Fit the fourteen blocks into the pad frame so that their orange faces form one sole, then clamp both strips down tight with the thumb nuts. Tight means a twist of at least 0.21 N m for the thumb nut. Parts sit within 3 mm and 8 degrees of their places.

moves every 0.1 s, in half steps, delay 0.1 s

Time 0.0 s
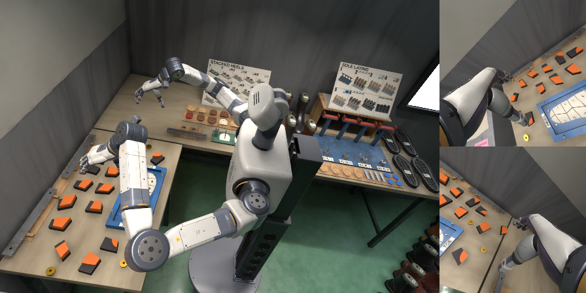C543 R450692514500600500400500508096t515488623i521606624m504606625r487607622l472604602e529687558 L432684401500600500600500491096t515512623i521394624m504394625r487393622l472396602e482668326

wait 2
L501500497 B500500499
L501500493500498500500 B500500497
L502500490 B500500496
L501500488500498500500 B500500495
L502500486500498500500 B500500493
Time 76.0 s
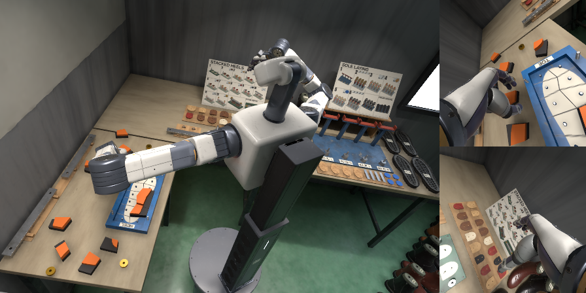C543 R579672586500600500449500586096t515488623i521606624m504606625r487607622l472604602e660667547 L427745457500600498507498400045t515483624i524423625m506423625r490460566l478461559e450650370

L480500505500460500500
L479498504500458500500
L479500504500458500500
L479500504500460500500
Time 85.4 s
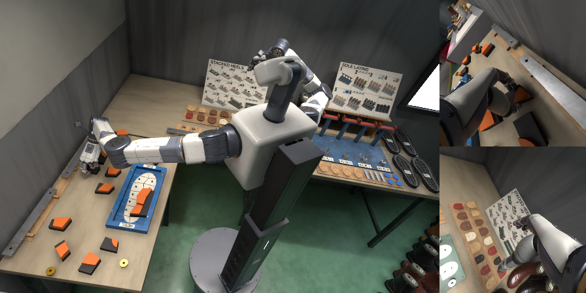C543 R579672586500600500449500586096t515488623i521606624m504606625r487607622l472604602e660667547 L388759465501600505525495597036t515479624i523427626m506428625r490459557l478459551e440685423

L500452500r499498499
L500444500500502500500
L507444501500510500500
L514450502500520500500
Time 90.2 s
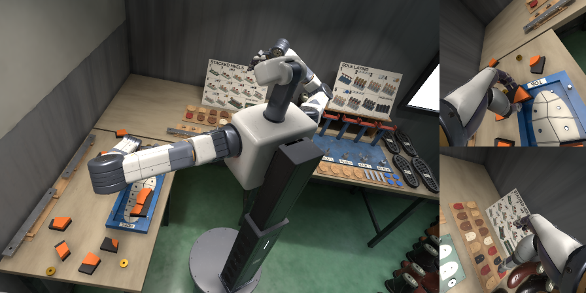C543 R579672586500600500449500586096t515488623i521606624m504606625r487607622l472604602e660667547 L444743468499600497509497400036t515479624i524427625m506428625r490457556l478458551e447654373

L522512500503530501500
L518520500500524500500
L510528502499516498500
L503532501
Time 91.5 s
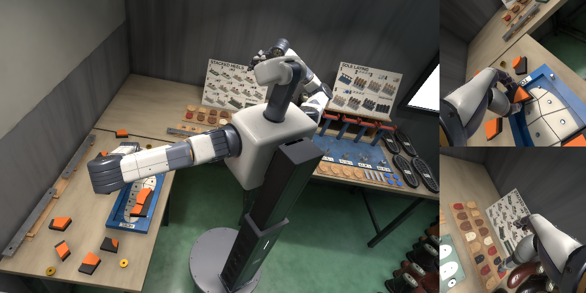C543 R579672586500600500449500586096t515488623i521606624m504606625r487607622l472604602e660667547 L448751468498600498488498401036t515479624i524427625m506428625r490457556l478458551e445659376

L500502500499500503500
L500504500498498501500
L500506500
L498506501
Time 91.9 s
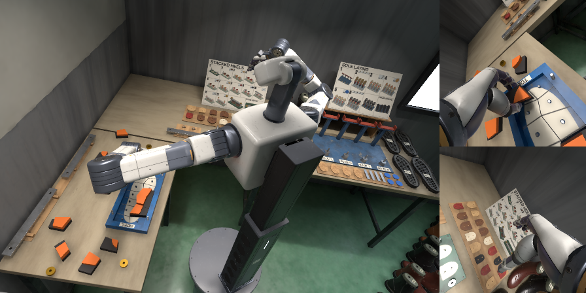C543 R579672586500600500449500586096t515488623i521606624m504606625r487607622l472604602e660667547 L448752469497600497488497401036t515479624i524427625m506428625r490457556l478458551e445659377

L497506499
L500506500
L500506500
L500506500
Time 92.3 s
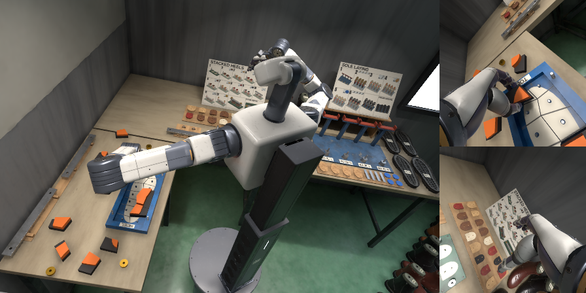C543 R579672586500600500449500586096t515488623i521606624m504606625r487607622l472604602e660667547 L448754469497600497489497401036t515479624i524427625m506428625r490457556l478458551e445660377

L500506500
L500506500
L500506500
L500506500
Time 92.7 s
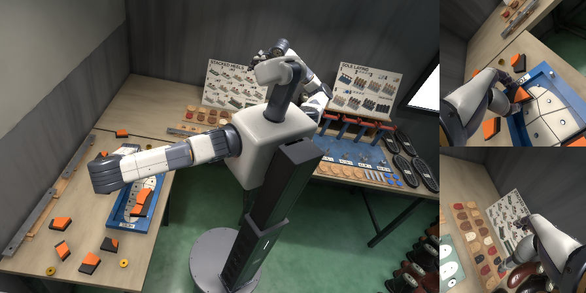C543 R579672586500600500449500586096t515488623i521606624m504606625r487607622l472604602e660667547 L448755469497600497489497401036t515479624i524427625m506428625r490457556l478458551e445660378

L498508501
L498508501
L500498500
hold
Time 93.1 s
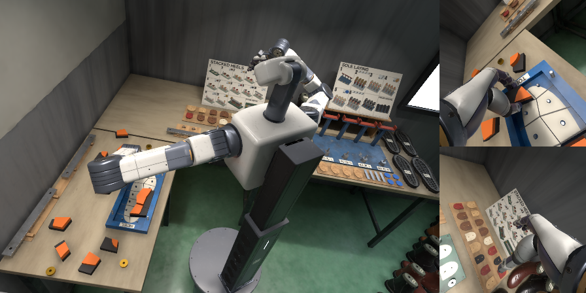C543 R579672586500600500449500586096t515488623i521606624m504606625r487607622l472604602e660667547 L448755469497600497488497401034t515478624i524431624m506427626r490457556l478458551e445661378

Li500503500m500511497
hold
hold
hold
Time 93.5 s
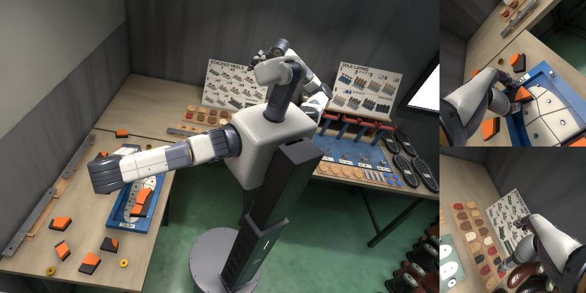C543 R579672586500600500449500586096t515488623i521606624m504606625r487607622l472604602e660667547 L448755469497600497489497401033t515477624i524431625m506427626r490457556l478458551e445661378

hold
L502500499
L504500500
L504500500
L504500500
L507500501
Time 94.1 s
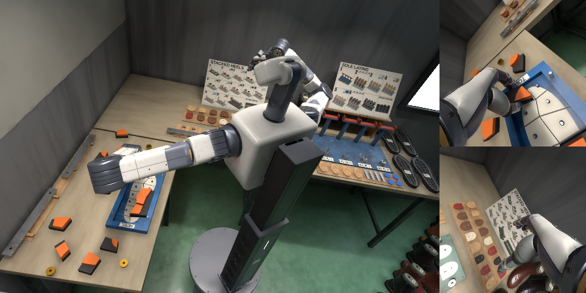C543 R579672586500600500449500586096t515488623i521606624m504606625r487607622l472604602e660667547 L448755469497600497488497401033t515477624i524431625m506427626r490457556l478458551e445661378

L507500501
hold
L503498501
hold
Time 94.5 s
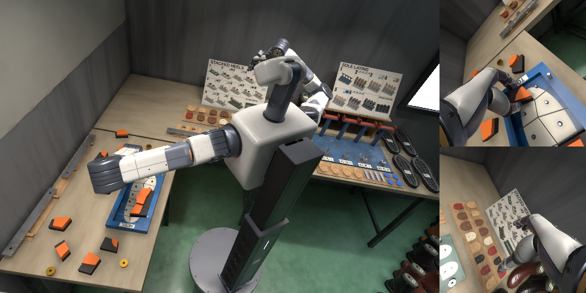C543 R579672586500600500449500586096t515488623i521606624m504606625r487607622l472604602e660667547 L449755468497600497488497401033t515477624i524431625m506427626r490457556l478458551e445661378

hold
Lt499485496m500512495
hold
hold
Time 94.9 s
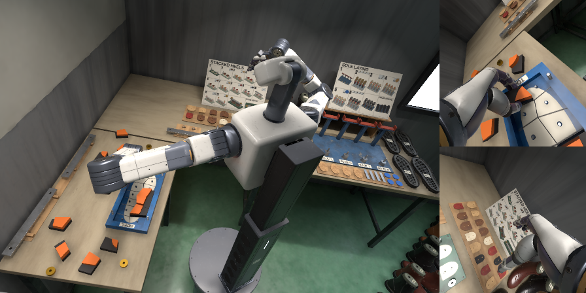C543 R579672586500600500449500586096t515488623i521606624m504606625r487607622l472604602e660667547 L449755469497600497488497401033t515477624i524431625m506427626r490457556l478458551e445661378

hold
hold
hold
L503500501
hold
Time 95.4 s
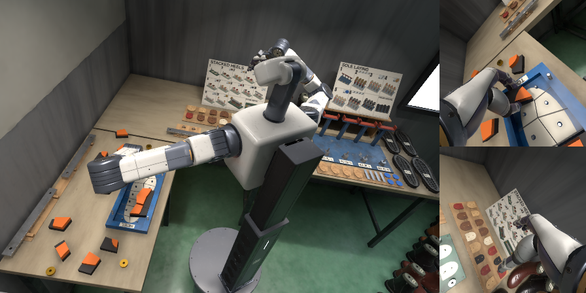C543 R579672586500600500449500586096t515488623i521606624m504606625r487607622l472604602e660667547 L449755469497600497489497401033t514477624i524432625m506427626r490457556l478458551e445661378

hold
hold
L500502500t501492499i500501500m500506499
Lt501500500i500499500m500501500
Lt500502500i500498500m500498500
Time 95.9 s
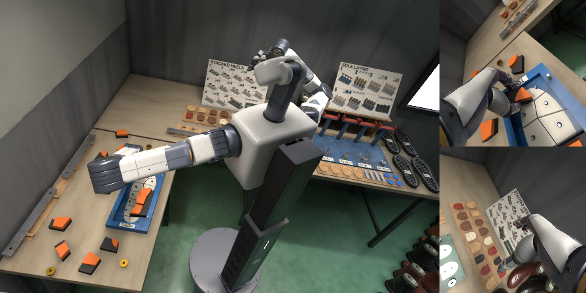C543 R579672586500600500449500586096t515488623i521606624m504606625r487607622l472604602e660667547 L450755469497600497488497401034t514478624i524432625m506426626r490457556l478458551e445661378

Lt500504500i500495500m500496500
Lt500509500i500489500m500491499r500501502l500501501
Lt501509500i500490500m500494499r501504503l501503503
Lt501505500r500501505l501502505
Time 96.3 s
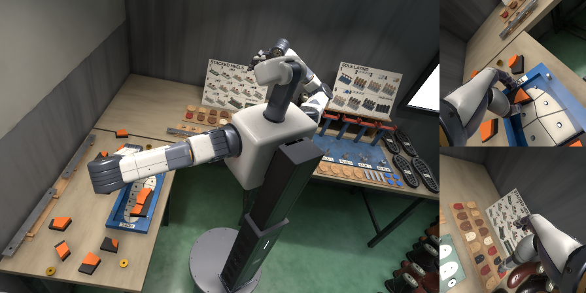C543 R579672586500600500449500586096t515488623i521606624m504606625r487607622l472604602e660667547 L450755469497600497488497401049t514485624i524423625m506420625r490458557l478459551e445661378

Lr500501504
Lr500499505l500500502
Ll500499503
Lr500500503
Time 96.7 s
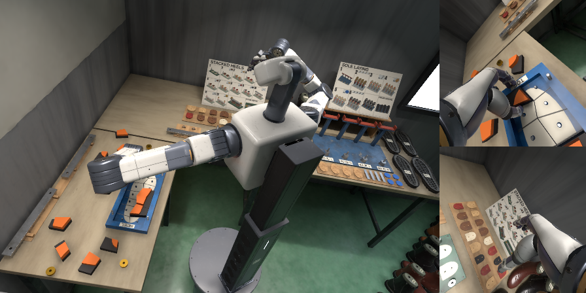C543 R579672586500600500449500586096t515488623i521606624m504606625r487607622l472604602e660667547 L450755469497600497488497401054t515488624i524420625m506419625r490459563l479461556e445661378

Li499499500l500500502
Lr500500502l500500501
Lr500501501
Ll500500501
L500498500
L500494500l501501501
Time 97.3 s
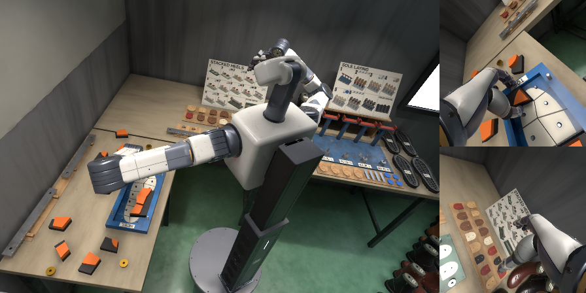C543 R579672586500600500449500586096t515488623i521606624m504606625r487607622l472604602e660667547 L450755469497600497489497401054t515488624i523419625m506419625r490460566l478460559e445661378

L500486500
L500474500
L501464502500502500500
L501464506500512500500
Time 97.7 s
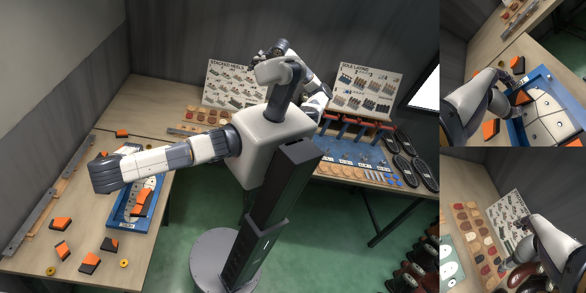C543 R579672586500600500449500586096t515488623i521606624m504606625r487607622l472604602e660667547 L450751469497600497488497401054t515488624i523419625m506419625r490460566l479461560e446658376

L504472512500524500500
L505484515500534500500
L509490518501538497500
L509492518501540497500
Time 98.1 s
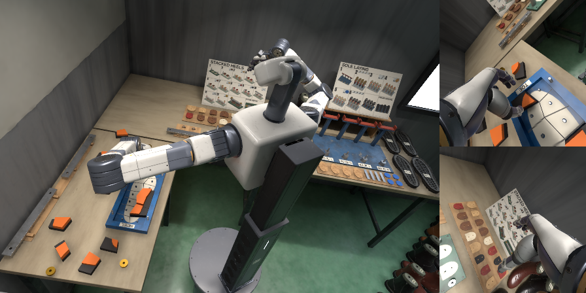C543 R579672586500600500449500586096t515488623i521606624m504606625r487607622l472604602e660667547 L451746471496600498470497405054t515488624i523419625m506419625r490460566l479461560e445660378

L509494518502540499500
L508496516500540500500
L508498516500540500500
L509498518500540500500
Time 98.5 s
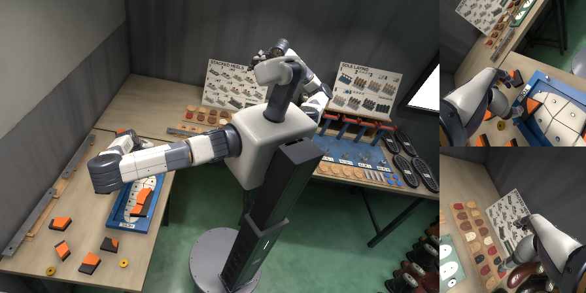C543 R579672586500600500449500586096t515488623i521606624m504606625r487607622l472604602e660667547 L453745475497600499445497417054t515488624i523419625m506419625r490460566l479461560e443665382

L509500518499540498500
L509500518499540498500
L507500519499540498500
L509500518500540500500
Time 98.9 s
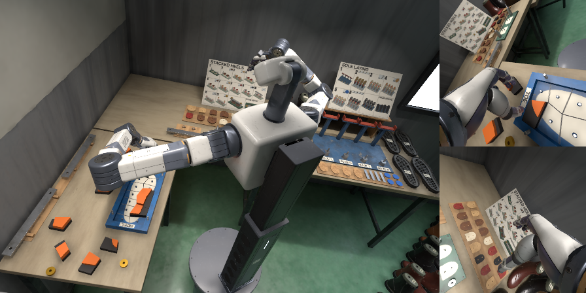C543 R579672586501600500449500586096t515488623i521606624m504606625r487607622l472604602e660667547 L455745478498600500423498436054t515488624i523419625m506419625r490460566l479461560e441671389

L509500518500540500500
L507500519499540498500
L507498519499538498500
L509500518499540498500e493518548
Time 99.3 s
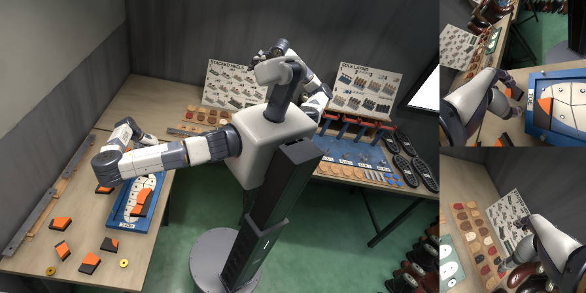C543 R579672586501600500449500586096t515488623i521606624m504606625r487607622l472604602e660667547 L456745482498600501408499461054t515488624i523419625m506419625r490460566l479461560e440677398

L508500516500540500500
L509500518500540500500
L508502516500540500500
L508502516497540499500
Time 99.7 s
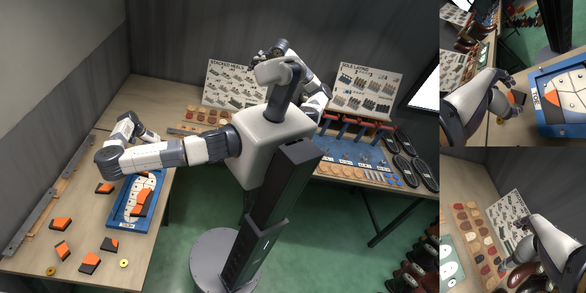C543 R579672586501600500449500586096t515488623i521606624m504606625r487607622l472604602e660667547 L458745485499600501401499488054t515488624i523419625m506419625r490460566l479461560e439680408

L509502518497538499500
L508502521498538501500
L507502519500540500500
L507504519500540500500
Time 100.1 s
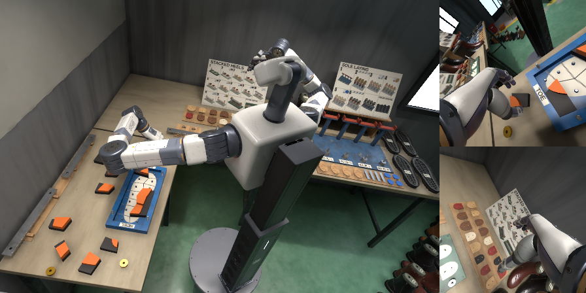C543 R579672586501600500449500586096t515488623i521606624m504606625r487607622l472604602e660667547 L460745488500600500401500513054t515488624i523419625m506419625r490460566l479461560e439683416

L508506516497538499500
L508506516498536501500
L507508514500532500500
L505518511500522500500
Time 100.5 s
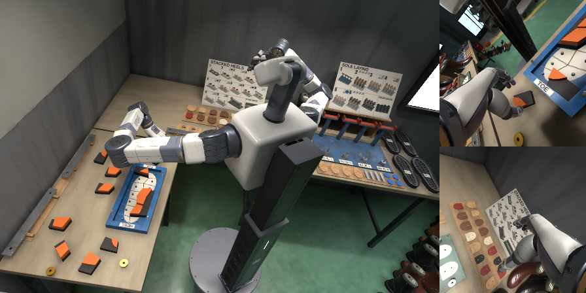C543 R579672586501600500449500586096t515488623i521606624m504606625r487607622l472604602e660667547 L462746492500600500409500542054t515488624i523419625m506419625r490460566l479461560e441686428

L503526505500512500500
L501526502
L498520501
L500510500
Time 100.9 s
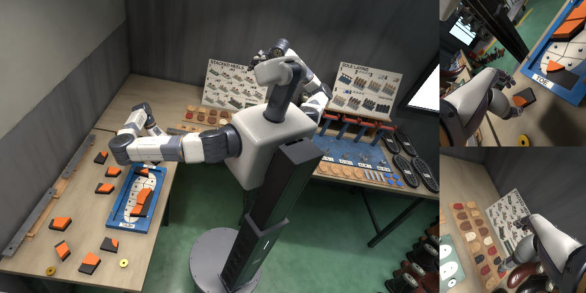C543 R579672586500600500449500586096t515488623i521606624m504606625r487607622l472604602e660667547 L462751493500600500413500550054t515488624i523419625m506419625r490460566l479461560e442688431

hold
hold
hold
Lt500501500i500499500m501499500
L500502500e499494503
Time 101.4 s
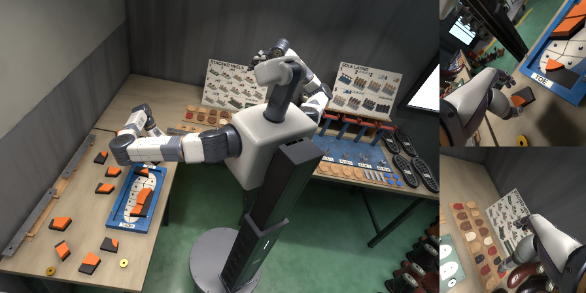C543 R579672586500600500449500586096t515488623i521606624m504606625r487607622l472604602e660667547 L462752493500600500413500549055t515488624i523419625m506418625r490460566l479461560e442688431

L500506500
L500508500
L500510500
L500510500
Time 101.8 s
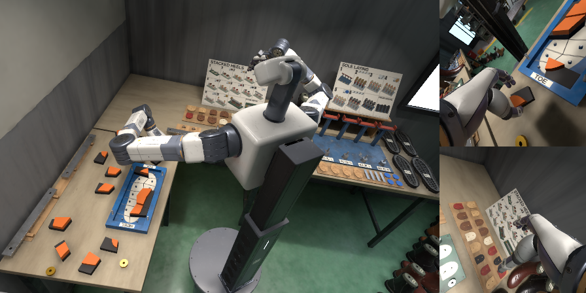C543 R579672586500600500449500586096t515488623i521606624m504606625r487607622l472604602e660667547 L462753493500600500413500549056t515489624i523418625m507418625r490460566l479461560e442688431

L500510500
L500508500
L500508500
L500510500
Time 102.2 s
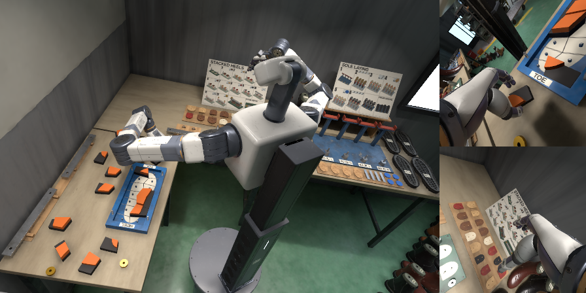C543 R579672586500600500449500586096t515488623i521606624m504606625r487607622l472604602e660667547 L462755493500600500413500549056t515489624i523418625m507418625r490460566l479461560e443689431

L500512500
L500512500
L502512499
L502512499500502500500
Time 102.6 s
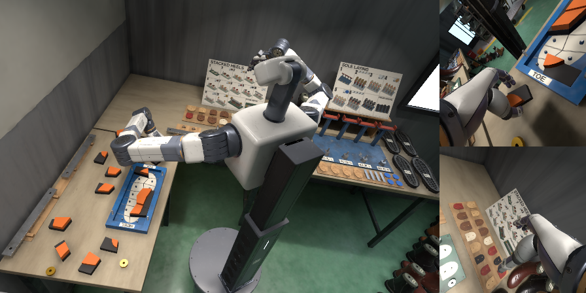C543 R579672586500600500449500586096t515488623i521606624m504606625r487607622l472604602e660667547 L462758493500600500413500549056t515489624i523418625m507418625r490460566l479461560e443690431

L500512500
L500510500
L500510500
L500510500
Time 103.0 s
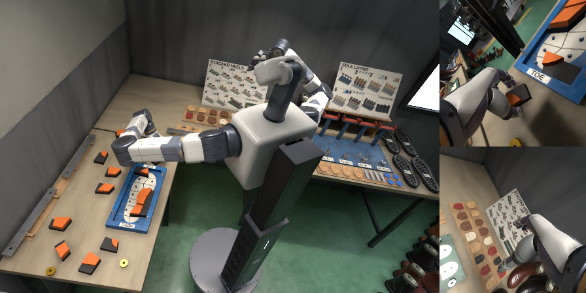C543 R579672586500600500449500586096t515488623i521606624m504606625r487607622l472604602e660667547 L462760493500600500414500550056t515489624i523418625m507418625r490460566l479461560e444691432

L500508500
hold
L500502500
hold
hold
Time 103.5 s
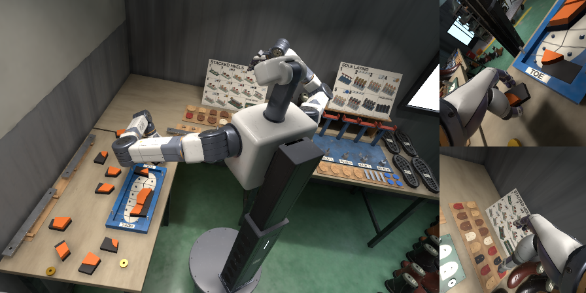C543 R579672586500600500449500586096t515488623i521606624m504606625r487607622l472604602e660667547 L462761493500600500414500550056t515489624i523418625m507418625r490460566l479461560e444691432

hold
Lt500494500i500505500m500505500
hold
Li500505500m500505500
Lt500496500i500504500m500505500
Lt500496500i500504500m500504500
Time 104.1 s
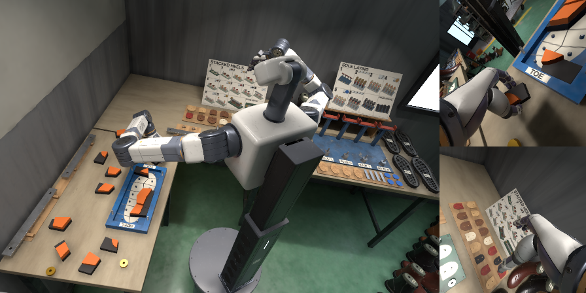C543 R579672586500600500449500586096t515488623i521606624m504606625r487607622l472604602e660667547 L462761493500600500414500550045t515483624i523423625m507423625r490460566l479461560e444691432

Li500504500m500504500
Lt500502500i500504500m500499500
Lt500497500i501500500m500501500
Lt501489499i500502500m499504499r500499498l500499498
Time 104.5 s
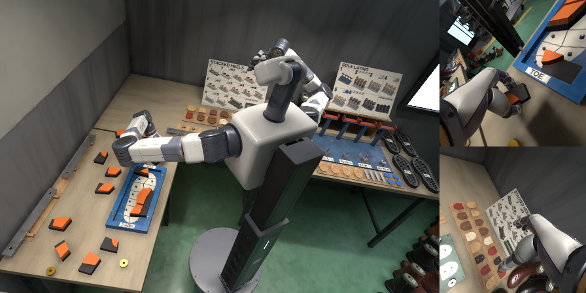C543 R579672586500600500449500586096t515488623i521606624m504606625r487607622l472604602e660667547 L462761493500600500414500550042t515483624i524427625m507425625r490460566l479461560e444691432

Lt501482497i499505499m499508498r500500497l500500497
Lt501483497i499507499r500500497
Lt501483496i499509498m500510497r500500497l501500497
Lr500500497
Lr500500497l501499498
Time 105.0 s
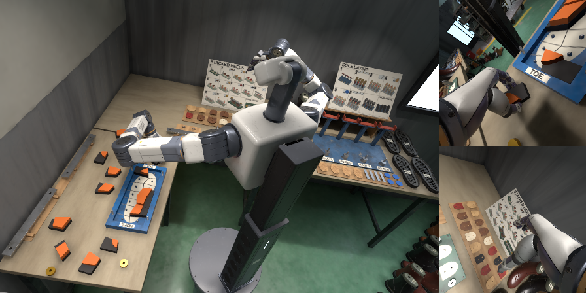C543 R579672586500600500449500586096t515488623i521606624m504606625r487607622l472604602e660667547 L462761493500600500413500550038t515480624i523427625m506426625r490460561l479461555e444691432

Lr500500497l500500498
hold
L500494500m500509498r500499498l500500498
L501488502
L501478502
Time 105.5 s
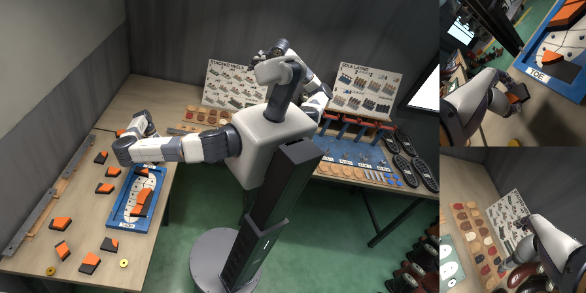C543 R579672586500600500449500586096t515488623i521606624m504606625r487607622l472604602e660667547 L462760493500600500414500550038t515480624i523427625m507426625r490459558l479460552e444691432

L501470502r499499499l500499499
L500456500
L499448498500498500500
L500446496500490500500r500499499l500499499
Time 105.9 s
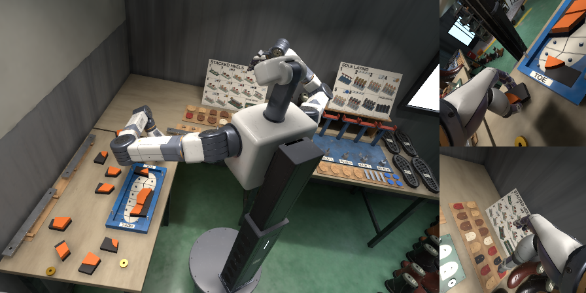C543 R579672586500600500449500586096t515488623i521606624m504606625r487607622l472604602e660667547 L462752493500600500413500550038t515480624i523427625m507426625r490459557l478459552e442688431

L500452491500482500500
L498466487500474500500e487478466
L499482485499466498500
L500492482499462498500
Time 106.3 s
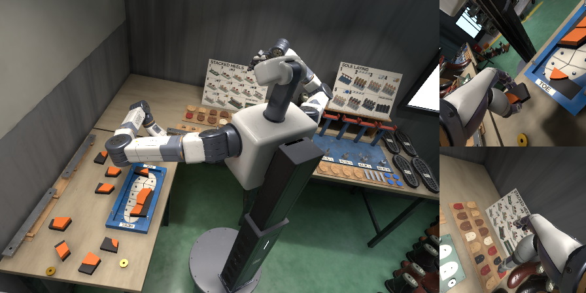C543 R579672586500600500449500586096t515488623i521606624m504606625r487607622l472604602e660667547 L462744491500600500406500534038t515480624i523427625m507426625r490458556l478458551e440684424

L500494482500460500500
L499494480500460500500
L498494483500462500500
L499496480500462500500
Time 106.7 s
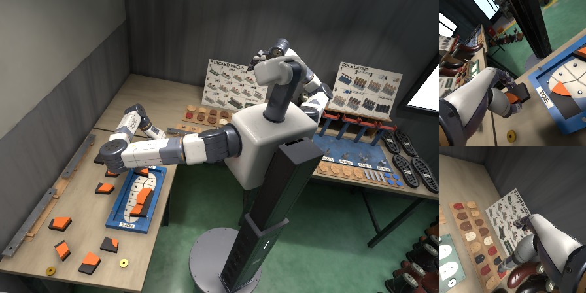C543 R579672586500600500449500586096t515488623i521606624m504606625r487607622l472604602e660667547 L462743488500600500400500506038t515480624i523427625m507426625r490458556l478458551e439682414

L500498482500462500500
L500498482502462499500
L500498482502462499500
L500498482500462500500
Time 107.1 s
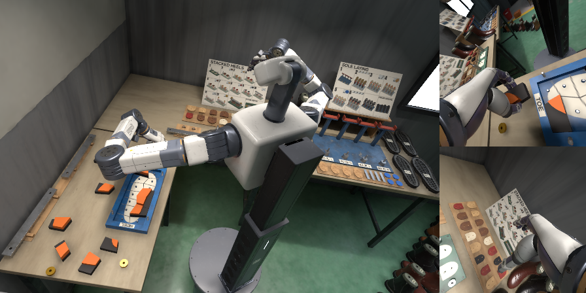C543 R579672586500600500449500586096t515488623i521606624m504606625r487607622l472604602e660667547 L462743484500600500402500479038t515480624i523427625m507426625r490458556l478458551e439679403

L500500482500462500500
L500500482500462500500
L500500482500460500500
L502498481501462502500
